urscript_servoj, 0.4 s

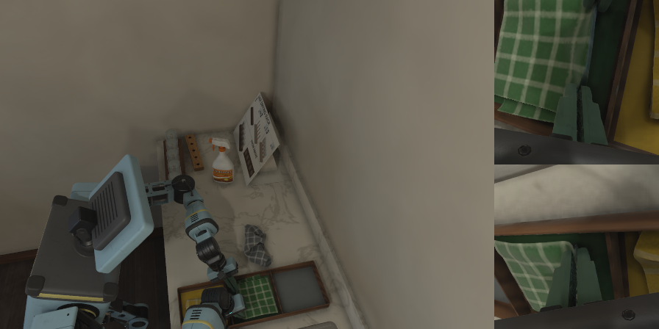R joints 127 35 -112 106 -108 61 161, 569 -142 30, 42 8 -90, -90 -10 -43, 4. L joints 107 20 -89 99 -120 62 -5, 556 -37 33, 43 -38 -82, -90 -9 -43, 3. Torso joints 425. Base. Camera 512 -706 1396, 9 70 -71, 99 -12 1
servoj([2.2141, 0.6102, -1.9545, 1.8442, -1.8907, 1.0667, 2.8085]) # right
rq_move(246) # right
servoj([1.8637, 0.3482, -1.5525, 1.7236, -2.1021, 1.0905, -0.0904]) # left
rq_move(248) # left
set_torso([0.425])
set_base([0.000, 0.000, 0.0000])

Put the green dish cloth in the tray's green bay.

servoj([2.2344, 0.6240, -1.9418, 1.8664, -1.8722, 1.0873, 2.8055]) # right
rq_move(219) # right
servoj([1.8821, 0.3655, -1.5442, 1.7503, -2.0835, 1.1055, -0.0876]) # left
rq_move(219) # left
set_base([0.000, 0.000, -0.0001])
